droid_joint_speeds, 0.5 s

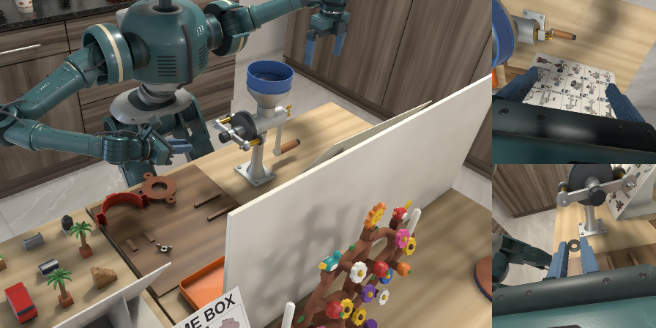R joints 26 73 -35 120 -43 56 -73, 354 -153 952, -1 94 -34, 100 1 0, 20. L joints 128 47 -97 88 116 -111 44, 440 264 1150, 0 0 -100, 0 100 0, 110. Torso joints 330. Base. Camera 1192 -697 1682, -58 54 -62, 64 77 7

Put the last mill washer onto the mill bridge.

[-0.10, -0.42, -0.10, 0.10, 0.14, -0.37, -0.21, 0.86, 0.00, 0.00, 0.00, 0.00, 0.00, 0.00, 0.00, 0.00, 0.000, 0.000, 0.000, 0.000]
